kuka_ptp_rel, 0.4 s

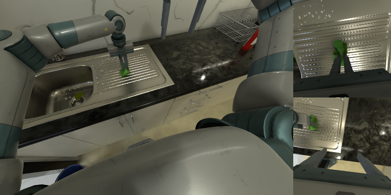R joints 106 53 -72 108 -70 115 -118, 515 -313 246, 0 0 -100, 0 -100 0, 128. L joints 92 6 -92 79 -88 89 -106, 632 -63 15, 0 1 -100, 1 -100 -1, 12. Torso joints 631. Camera 120 -25 461, 49 -18 -85, -34 -94 0

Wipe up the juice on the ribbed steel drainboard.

L: PTP_REL {A1 -0.09, A2 -3.39, A3 0.09, A4 -3.61, A5 0.03, A6 0.10, A7 -0.22}
L: GRIP(5.9)
